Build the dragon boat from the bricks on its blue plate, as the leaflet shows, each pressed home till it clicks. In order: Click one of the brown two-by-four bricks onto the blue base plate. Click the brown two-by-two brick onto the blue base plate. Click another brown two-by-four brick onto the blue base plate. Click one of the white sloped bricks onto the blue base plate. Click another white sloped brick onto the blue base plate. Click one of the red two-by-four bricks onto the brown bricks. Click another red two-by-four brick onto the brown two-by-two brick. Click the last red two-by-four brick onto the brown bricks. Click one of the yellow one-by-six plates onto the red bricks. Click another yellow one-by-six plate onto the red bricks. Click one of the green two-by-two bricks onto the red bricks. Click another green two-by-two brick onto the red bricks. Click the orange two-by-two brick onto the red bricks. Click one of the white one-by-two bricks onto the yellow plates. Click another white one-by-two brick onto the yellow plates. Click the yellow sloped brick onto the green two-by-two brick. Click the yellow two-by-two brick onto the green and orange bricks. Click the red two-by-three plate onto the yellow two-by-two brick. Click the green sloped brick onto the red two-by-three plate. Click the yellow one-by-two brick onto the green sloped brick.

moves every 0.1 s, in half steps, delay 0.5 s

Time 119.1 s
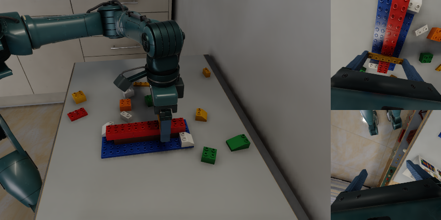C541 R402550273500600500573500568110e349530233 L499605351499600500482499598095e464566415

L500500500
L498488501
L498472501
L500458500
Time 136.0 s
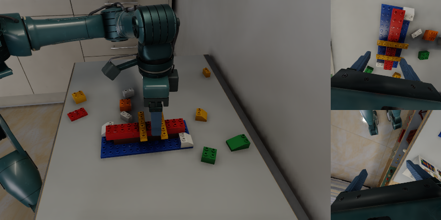C541 R402550273500600500573500568110e349530233 L500597345498600500495500600073e469568406

L553536483499518498500
L534534487499516498500
L517522493
L506510498
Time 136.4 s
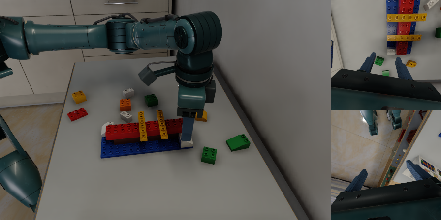C541 R402550273500600500573500568110e349530233 L518597338498600501511499599056e474569391

hold
hold
L500506500
L500514500500502500500
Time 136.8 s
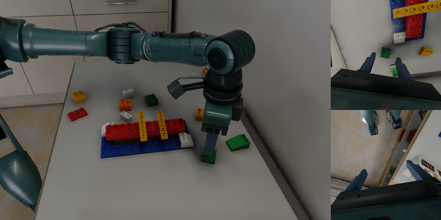C541 R402550273500600500573500568110e349530233 L527604335498600500523500597056e476570384

L500522500
L500526500
L498528501
L498528501
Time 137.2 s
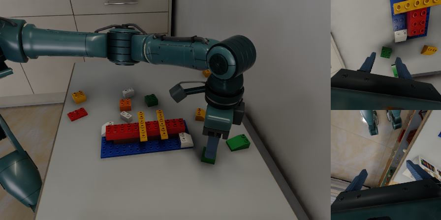C541 R402550273500600500573500568110e349530233 L528605335499600500523500597056e475571385

L499524498
L499518498
L500510500
hold
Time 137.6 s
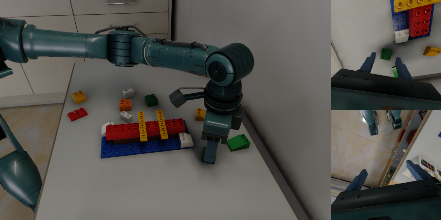C541 R402550273500600500573500568110e349530233 L528610335499600500524500597056e475573386

hold
L500500500500500500466
hold
hold
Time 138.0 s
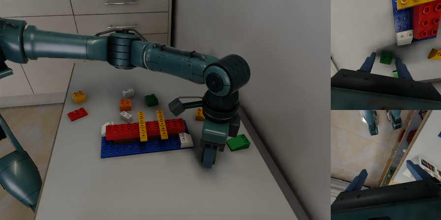C541 R402550273500600500573500568110e349530233 L527614334499600500524500597056e475574386

hold
hold
hold
hold
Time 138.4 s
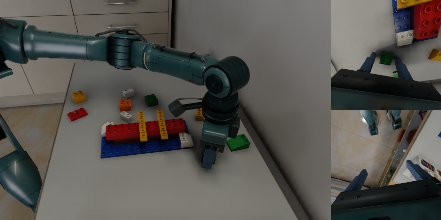C541 R402550273500600500573500568110e349530233 L527614335499600500524500597049e475574386

hold
L502482499
L502460499500496500500
L502440499500486500500
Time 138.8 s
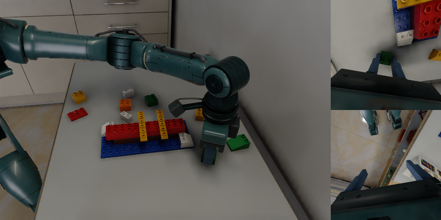C541 R402550273500600500573500568110e349530233 L527614335499600500524500597031e475574386

L499432503500478500500e504470494
L482436516500472500500
L464448533500470500500
L448468548500470500500
L440486555501470502500
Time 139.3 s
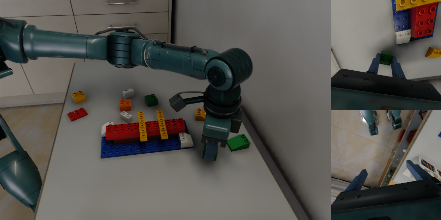C541 R402550273500600500573500568110e349530233 L528607334499600500520500598031e475572385

L437496558501472502500
L444502554501476502500
L460514540501484502500
L478526522
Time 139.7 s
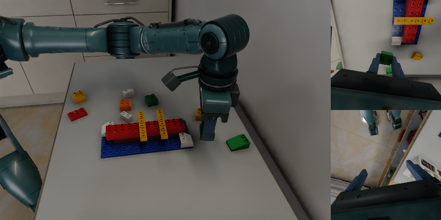C541 R402550273500600500573500568110e349530233 L521596340500600500500500600031e474568392

L490526508
L497516503500500500500
L500508500
L501506502
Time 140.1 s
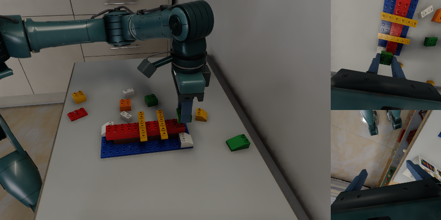C541 R402550274500600500573500568110e349530233 L510597351500600500483500598031e468567408

hold
hold
hold
L500502500
